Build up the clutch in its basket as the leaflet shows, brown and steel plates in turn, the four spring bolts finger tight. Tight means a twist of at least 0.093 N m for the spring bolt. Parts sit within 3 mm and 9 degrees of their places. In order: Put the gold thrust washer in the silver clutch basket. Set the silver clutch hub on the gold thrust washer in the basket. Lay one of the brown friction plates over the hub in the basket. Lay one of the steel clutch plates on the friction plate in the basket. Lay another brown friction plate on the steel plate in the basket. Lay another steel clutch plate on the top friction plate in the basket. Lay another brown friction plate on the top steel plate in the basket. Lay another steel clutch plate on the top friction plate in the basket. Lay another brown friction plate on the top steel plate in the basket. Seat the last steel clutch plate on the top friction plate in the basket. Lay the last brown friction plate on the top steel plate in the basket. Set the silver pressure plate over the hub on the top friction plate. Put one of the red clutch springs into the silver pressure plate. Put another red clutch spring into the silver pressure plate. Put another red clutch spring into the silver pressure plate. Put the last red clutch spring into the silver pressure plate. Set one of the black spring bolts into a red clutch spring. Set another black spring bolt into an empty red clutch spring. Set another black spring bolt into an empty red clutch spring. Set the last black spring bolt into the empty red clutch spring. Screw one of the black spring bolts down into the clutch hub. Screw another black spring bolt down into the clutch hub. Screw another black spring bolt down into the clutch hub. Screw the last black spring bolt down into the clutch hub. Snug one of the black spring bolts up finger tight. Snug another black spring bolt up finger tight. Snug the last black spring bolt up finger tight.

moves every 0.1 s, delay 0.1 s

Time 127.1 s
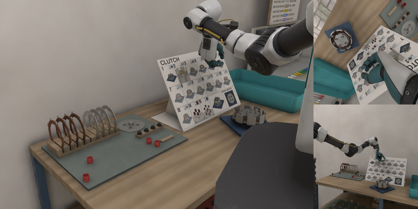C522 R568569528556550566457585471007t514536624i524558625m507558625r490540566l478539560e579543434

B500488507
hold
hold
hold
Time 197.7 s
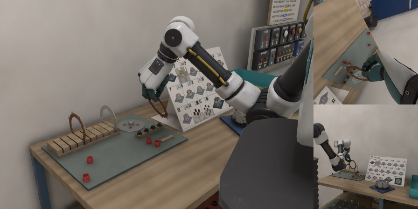C522 R507582457505579560426543449000t515541624i523554625m506553625r490542556l478542551e575576409

R559511531504507481500
R559510531505507481500
R560509531505508480500
R559509531504508480500
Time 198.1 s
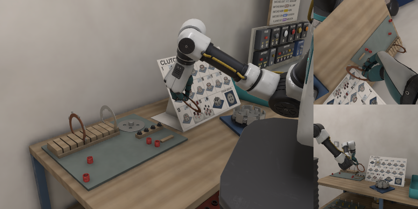C522 R532587470531571563436565459000t514541624i523554625m506553625r490543555l478542551e592568420

R558509531503507481500
R557509532503507482500
R557509531503508484500
R558510531502508485500
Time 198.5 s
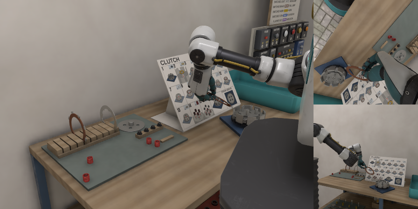C522 R557591484555557561451581468000t514541624i523554625m506553625r490543555l478542551e606558427

R558511530502507486500
R555511529502506488500
R546511524502505490500
R534511517501504493500
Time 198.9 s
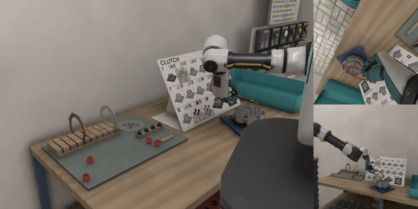C522 R578595494569546557463589474000t514541624i523554625m506553625r490543555l478542551e616547431

R518514508501502496500
R507514502
R500509499
hold
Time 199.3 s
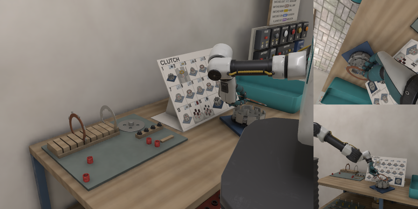C522 R588601499574540555468592476000t514541624i523554625m506553625r490543555l478542551e616549429

hold
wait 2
Rt501523490
hold
hold
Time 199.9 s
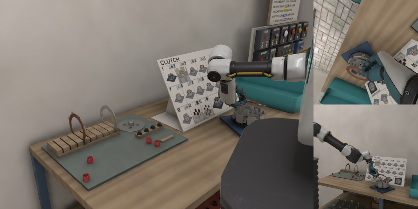C522 R588601499573540555468592476000t514541624i523554625m506553625r490543555l478542551e616550429

hold
hold
hold
R499498499
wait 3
R500507500500499498500
R501516500500498495500
R500520498
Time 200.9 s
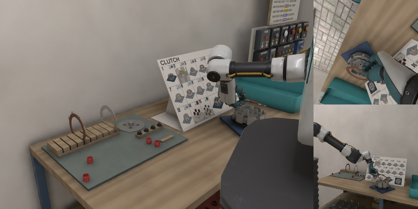C522 R588602500574539555469592476000t514541624i523554625m505553625r490543555l478542551e615552428

R500516498500499497500
R500512499
R500509499
R499504499
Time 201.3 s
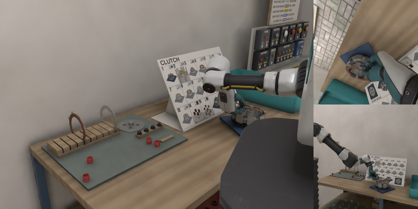C522 R588609500575536556473593475000t514541624i523554625m505553625r490543555l478542551e609560424

hold
hold
hold
Rt500512496i499495498m500494497
R500498499t500501500i500500501m500501500
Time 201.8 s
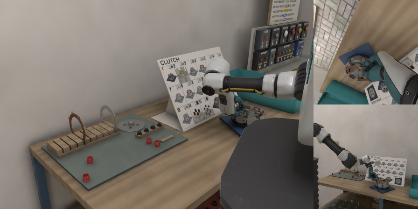C522 R588611500574536556473593475000t514541624i523554625m505553625r490543555l478542551e608561423

Rt500498500i500502500m500502500
R498497498t500497500i500504500m500505500
R490498492
R482497486
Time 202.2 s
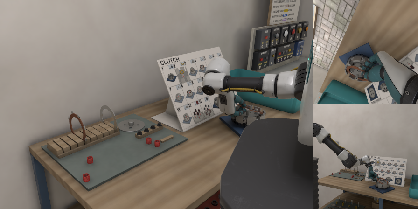C522 R588610500574536556473593475002t514538625i523556625m505554625r490543555l478542551e608561423

R483487486i500499500
R489477490t500498500i500499500r500499502l500499501
R496481495t501498500i501500500r500498506l501497503
R499492498r500499504l500499504
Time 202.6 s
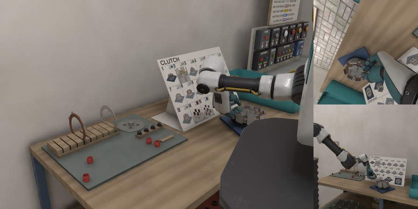C522 R582606495574536556473593475006t514537625i523557625m506558625r490543556l478542551e607562422

Rm501500500r500497504l500499503
Rr500499505l500501504
R499498499l501499504
Rr500501503l501499504
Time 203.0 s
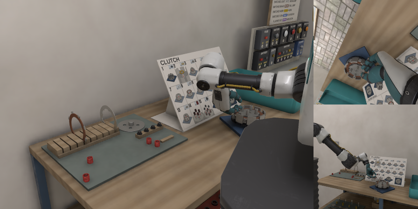C522 R582605495574536556473593475008t515535625i524558625m506558625r490539562l478540556e607562423

Rr500500502
Rr500500501
hold
R492498498500499503500t500499500i500502500m500502500
R480498496499496507500
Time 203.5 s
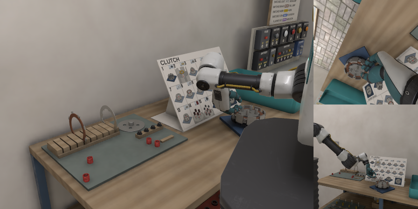C522 R582605495574536556473593475008t515535625i524558625m507558625r490540566l479539559e607562423

R463497493499493513500
R449498490498490518500
R440497488497488521500
R436497487496487524500
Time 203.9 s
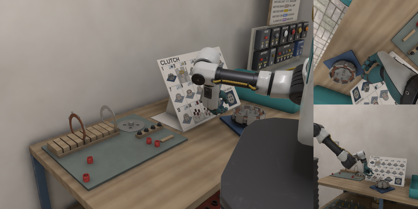C522 R565605492559551563458586470011t514534625i524560625m507560625r490540566l479539559e605563423

R435496488496487525500
R435497488497487525500
R435497487497487525500
R435498486497487525500
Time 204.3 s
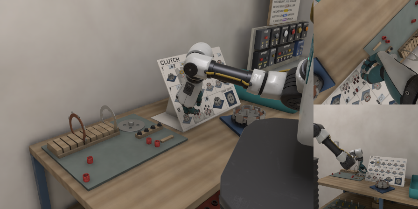C522 R538605488527568568439567457011t514534625i524560625m507560625r490540566l479539559e600565422

R435497485497487526500
R436497485497488527500
R437496485497489527500
R437496485497489528500
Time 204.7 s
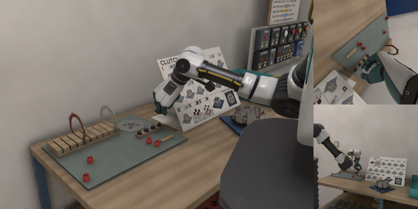C522 R510604483490574566428540443011t514534625i524560625m507560625r490540566l479539559e593569419

R436496485498490528500
R436497484499492528500
R442499486500494524500
R452502490500496519500
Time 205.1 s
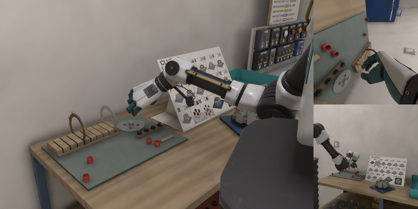C522 R483603477455565561426511434011t514534625i524560625m507560625r490540566l479539559e583573415

R466505498500498513500
R479508505
R490508507
hold
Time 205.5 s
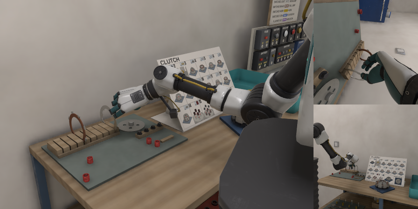C522 R470605477445558560427500432011t514534625i524560625m507560625r490540566l479539559e573573412

hold
R501498498
hold
hold
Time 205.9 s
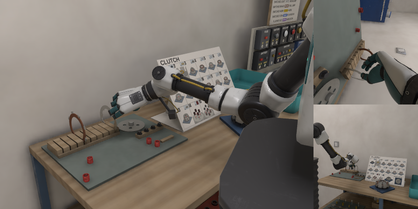C522 R469606478444558560427500432011t514534625i524560625m507560625r490540566l479539559e571573412

R500498499
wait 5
R501498498
hold
R501498499
hold
hold
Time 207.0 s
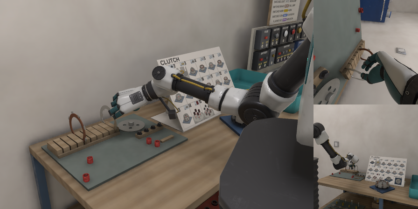C522 R469606478444558560427500432011t514534625i524560625m507560625r490540566l479539559e571573412

hold
R497502503500500501500
R493506508
R491507510
R492505508
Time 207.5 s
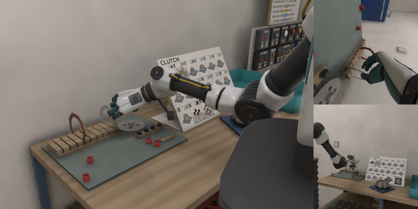C522 R467608480444557560427500432011t514534625i524560625m507560625r490540566l479539559e569572413

R496502503
hold
hold
hold
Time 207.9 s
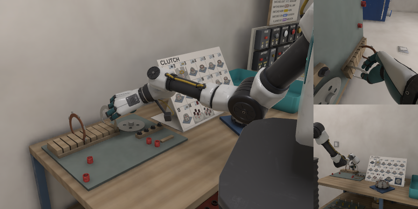C522 R466610482444557560427500432011t514534625i524560625m507560625r490540566l479539559e565570414

hold
Rt501507500i500495500m500495500
R500498499
Rt500506500i500494500m500495500
Rt500505500i500494500m500495500
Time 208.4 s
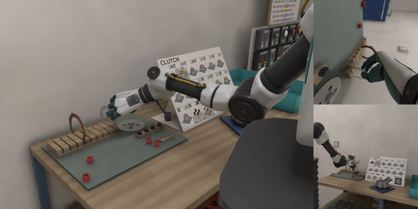C522 R466610482444557560427500432003t515539625i524556626m507556625r490540566l479539559e565570414

Rt500506498i500498499m500498499
Rt502515494i498495497m499495497r500501498l500501498
Rt503523489i497491495m499491494r500500497l501500497
Rt503524489i497489495m499489494r500500497l501500497
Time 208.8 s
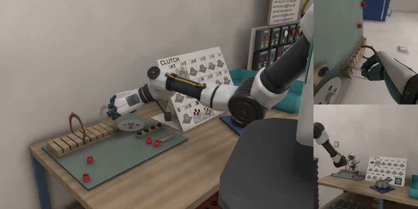C522 R466610482444557560427500432000t515541625i524554626m507554626r490540566l479539559e565570414

Ri498488495r500500497l501500497
R501496498r500500497
R506490493r500500497l500500498
R512482487r500500497l500500498
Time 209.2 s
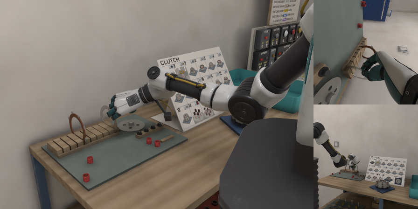C522 R466610482444557560427500432000t515543624i524554625m507554625r490540561l479539555e565570414

R520474479
R525470473r500501497l500501498
R527469470
R527470471500500499500
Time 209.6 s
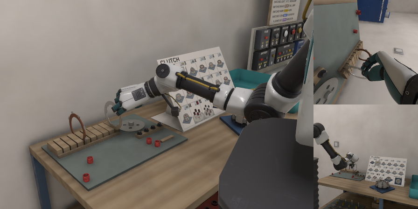C522 R473601475444557560427500432000t515543624i524554625m507554625r491540558l479540553e577574412

R532473476499501495500r499501499l500501499
R540477483497504489500
R550485494495509479500
R559493505493514471500r500502499l500501499
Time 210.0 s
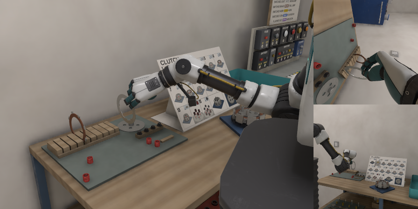C522 R486591465449562560426504433000t515543624i524554625m507554625r490541557l478541551e594573414

R563498511493519467500
R563501513493522467500
R563502516494523468500
R561502520496523469500
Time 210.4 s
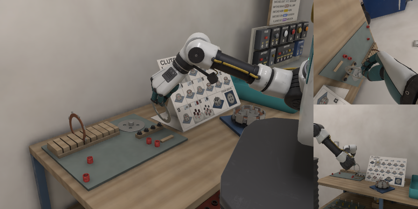C522 R513591468494580559419531450000t515543624i524554625m507554625r490543556l478542550e602564422

R561502527499522470500
R559503532501520472500
R558502536503517475500
R558501539504516476500
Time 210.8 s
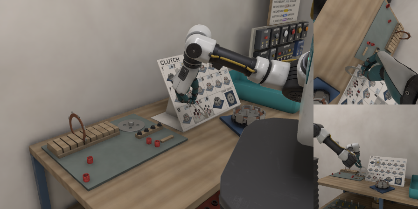C522 R539592478541575552425561472000t515543624i524554625m507554625r490543556l478542550e602561426

R558501541503515477500
R556503540502515478500
R557506537499515480500
R556509532496515482500
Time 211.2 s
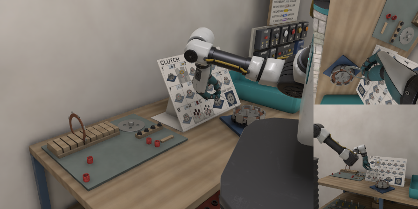C522 R563593494572555542444582489000t515543624i524554625m507554625r490543556l478542550e599558428

R548511524494513486500
R537514515494509490500
R522515507496505494500
R509514501
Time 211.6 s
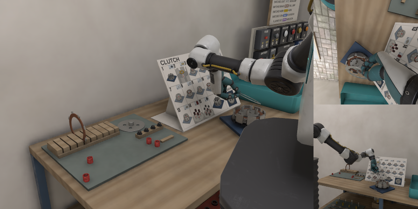C522 R583597504588542524459591492000t515543624i524554625m507554625r490543556l478542550e592557431

R501509498
hold
hold
hold
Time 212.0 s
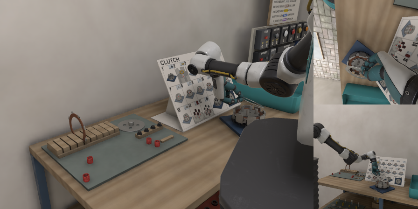C522 R585601504589540522461592491000t515543624i524554625m507554625r490543556l478542550e589558430

hold
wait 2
Rt504522490m498489494
hold
hold
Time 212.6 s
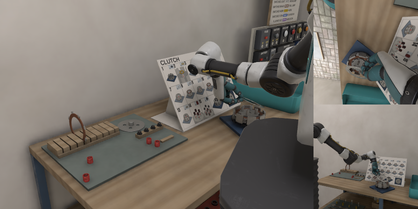C522 R585601504589540522461592491000t515543624i524554625m507554625r490543556l478542550e589558430

R501507498502500497500
R501515498504499495500
R500518497504499495500
R500514498503499497500
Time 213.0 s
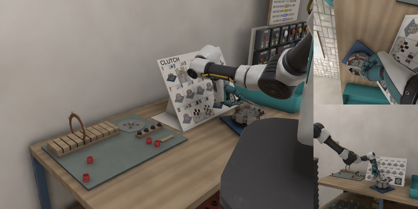C522 R586605504590537523464593493000t515543624i524554625m506554625r490543556l478542550e587559429

R500511498
R500508499
R500504499
hold
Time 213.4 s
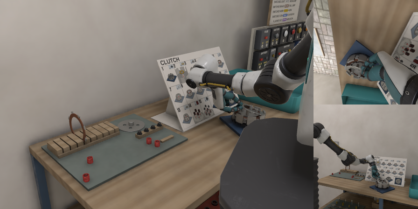C522 R586610504591533524467594495000t515543624i524554625m506554625r490543556l478542550e584562427

hold
Rt503517493i497491496m500492496
R501497499t501506498i499497499m500497499
Rt500499500i500501500m500501500
R499497498t500497500i501503500m500503500
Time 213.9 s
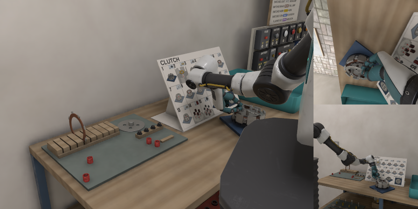C522 R586610504591534525467594495000t515542624i524554625m506554625r490543556l478542550e584562427

R489497495t500497500i500504500m499504500
R478496493i500503500
R478487493m500501500
R486478495t500497500i500499500r500498502l500499502
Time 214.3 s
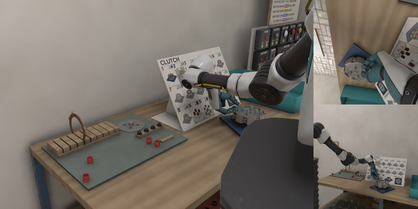C522 R580610503591534524466594495005t515539624i524558625m506558625r490543556l478542550e581562427

R495481498i499500500r500499504l500499503
R500491498r500498507l501498506
Rl501499503
Rt500499500r500500504
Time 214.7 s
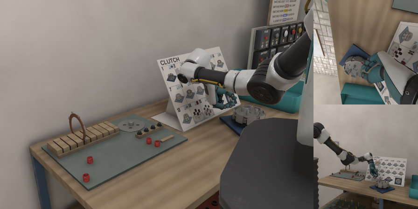C522 R578604502591534525467594495007t515536624i523558625m506558625r490541561l478540555e580561427

Rr500500502l500500502
Rr500500502l500500503
Rr500500502l500500502
Rr500500502l500500502
R500498499r500499501
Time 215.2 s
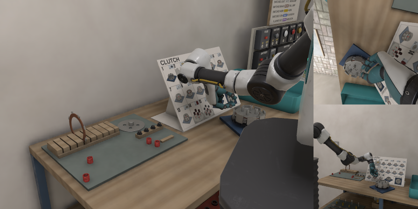C522 R578604502591534525467594495008t515535624i523558625m506558625r490541565l478540558e580562427

hold
Rl501499501
R501492499502501500500t500488500i500512500m500513500
R502480499505504501500t500476500i500520500m500521500
R504477501512513505500t500466500i500529501m500534500
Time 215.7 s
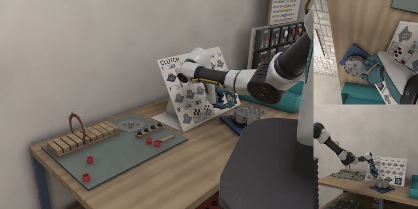C522 R578603503591533524467594497021t515529624i523565625m506565625r490540566l479539560e580561427

R508485503521524509500t500470500i500530500m500528501
R511495506528531511500m500519500
R512498506531534512500i500510499
R512497507532535513500
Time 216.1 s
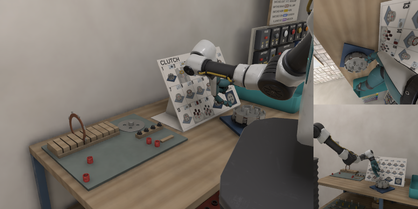C522 R581599504592540504461585537088t515495625i524598626m506597626r490540566l479539560e588559429

R512496506531536514500
R513497506531536514500
R513498505531536514500
R514498505531535514500
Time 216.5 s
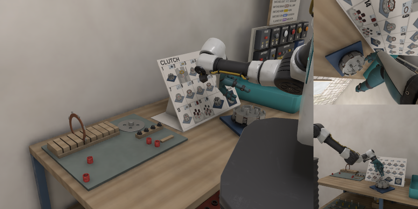C522 R585599506581557484476557579090t515494625i524599625m506599625r490540566l479539560e598556430

R514497505531535514500
R515497505531536514500
R514498504531536514500
R515499503532535515500
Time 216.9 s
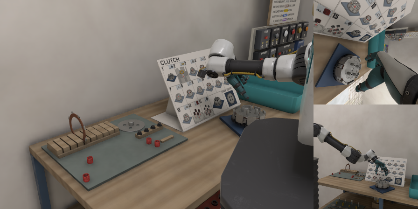C522 R591599508555581480520511597090t515494625i524599625m506599625r490540566l479539560e609552430

R515502502532535515500
R515505501531533516500
R513508499530530516500
R511512499525524513500
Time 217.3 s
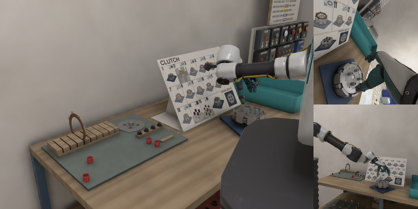C522 R596602510530595499563481575090t515494625i524599625m506599625r490540566l479539560e617548430

R507517499517517509500
R504520499509509505500
R501518498
R500511498501501500500
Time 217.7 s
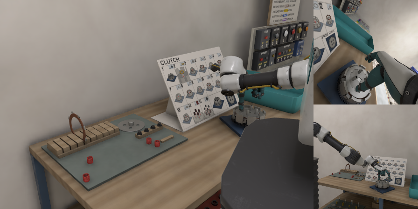C522 R598609511521597515579475556090t515494625i524599625m506599625r490540566l479539560e618552426

hold
R500499499
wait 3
R499499499
R499500499
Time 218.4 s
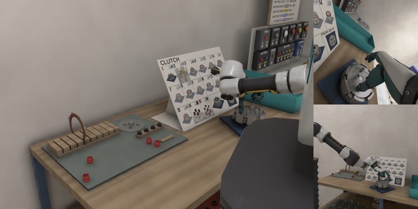C522 R598612511521597515579474555090t515494625i524599625m506599625r490540566l479539560e616555425

R499501499
R499501499
R499501499
R498500499
